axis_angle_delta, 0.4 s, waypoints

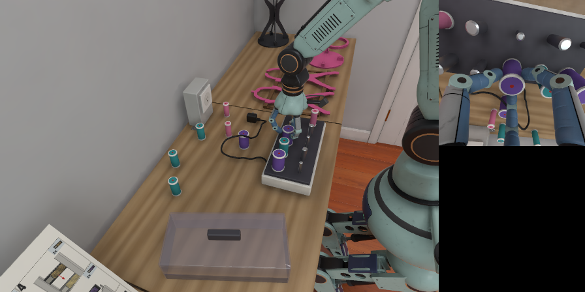R 307 -69 111, 0 0 -100, 35 94 0, 33, tips 0 -24 146, 22 12 146, -22 12 146. Base. Camera 193 627 716, 34 -64 -69, -92 -39 -9

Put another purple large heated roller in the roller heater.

position: 0.0 0.0 -0.1; gripper: 5.0; thumb: 0.0 -0.9 0.1; index: 0.7 0.5 0.1; middle: -0.6 0.4 0.1
base: 0.0 0.0 0.0
